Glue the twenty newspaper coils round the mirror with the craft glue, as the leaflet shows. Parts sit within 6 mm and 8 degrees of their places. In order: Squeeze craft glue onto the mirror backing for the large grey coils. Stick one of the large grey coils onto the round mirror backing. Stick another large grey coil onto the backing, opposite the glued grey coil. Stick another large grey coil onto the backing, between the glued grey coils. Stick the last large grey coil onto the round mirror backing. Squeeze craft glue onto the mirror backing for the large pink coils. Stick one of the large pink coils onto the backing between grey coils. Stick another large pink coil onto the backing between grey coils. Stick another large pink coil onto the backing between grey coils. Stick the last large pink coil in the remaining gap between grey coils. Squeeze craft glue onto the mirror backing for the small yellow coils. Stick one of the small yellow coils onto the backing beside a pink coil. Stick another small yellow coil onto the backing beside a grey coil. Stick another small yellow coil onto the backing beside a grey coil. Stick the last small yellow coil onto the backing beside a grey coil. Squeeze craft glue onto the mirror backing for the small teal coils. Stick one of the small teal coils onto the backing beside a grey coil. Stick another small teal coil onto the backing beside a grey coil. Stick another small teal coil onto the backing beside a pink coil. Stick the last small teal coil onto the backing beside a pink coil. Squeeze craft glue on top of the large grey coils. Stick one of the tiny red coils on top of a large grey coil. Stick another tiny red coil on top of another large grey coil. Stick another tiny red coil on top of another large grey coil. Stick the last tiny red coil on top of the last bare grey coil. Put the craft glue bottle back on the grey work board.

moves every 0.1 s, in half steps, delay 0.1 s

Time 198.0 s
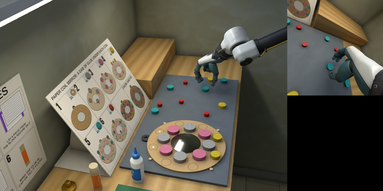C532 R555655520500600500430500571041t515519624i524575626m507575625r490540566l479539559e644577476

R529508565501536498500
R525510557503528499500
R521518546502516501500
R518524537
R511526521
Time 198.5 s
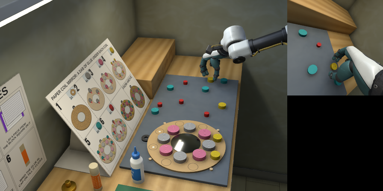C532 R562659537500600500451500587041t515519624i524575626m507575625r490540566l479539559e638584473

R505524508
R501514498
hold
hold
Rt500505501i500494500m500495500
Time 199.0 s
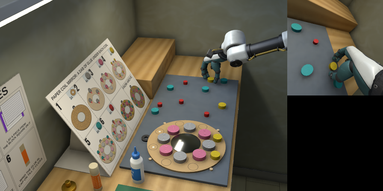C532 R563664539500600500451500587041t515519624i524575626m507575625r490540566l479539559e636587471

hold
Rt500505500i500493500m500495500
Rt500506500i500493500m500495500
Rt500506500i500493500m500495500
Rt500505500i500493500m500495500
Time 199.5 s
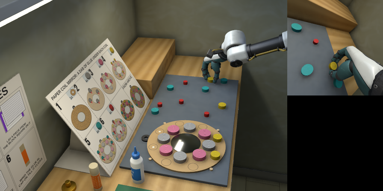C532 R563664539500600500451500587026t515526625i524565626m506568625r490540566l479539559e636587471

Rt500501500i499498500m500495500
Ri499499499m500495500
Rt501504499i499495499m500499500
Rt501509498i499493499m500499499r500500499l500500499
Rt501514497i499492498m500497498r500500497l500500497
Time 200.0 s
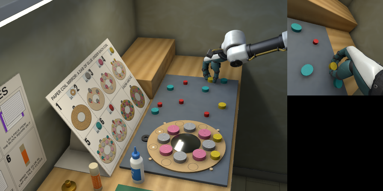C532 R563663539500600500451500587023t515526625i524563626m507564626r490540566l479539559e636587471

Rm500496498
Rt502513497i499492497m499495498r500500497l501501497
Rr500500497l501501498
Rt502513497l501501498
Rt502514496r500500497l500500498
R499490497l500500498
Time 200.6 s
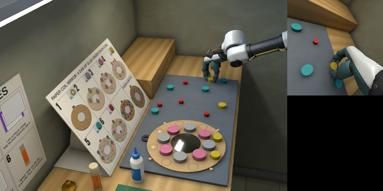C532 R563664539500600500451500587021t514527625i524562626m506564625r490540561l479540555e636587471

R499478497i498492498r500501497l500500498
R495468490
R489466479500498500500r500501498l500501498
R478470462500488500500
R466476449500474500500
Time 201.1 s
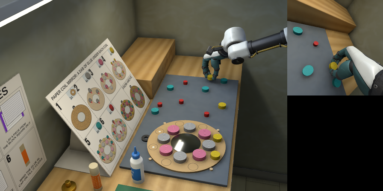C532 R562659537500600500450500587021t514528624i524563626m506564625r490541557l479541552e639582474

R456484436500462500500t502513497i499491497r499501499
R451486432500458500500
R449488431500456500500
R450490430500456500500
R450494430500456500500
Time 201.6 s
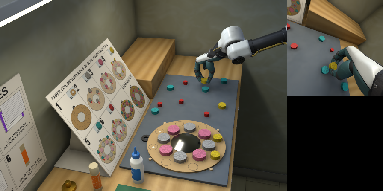C532 R551656522500600500425500566021t514527625i524562626m506564625r490542556l478541551e640583473

R450494430498456499500
R448494429500456500500
R451494428500456500500
R452496428500456500500
R454496431500456500500
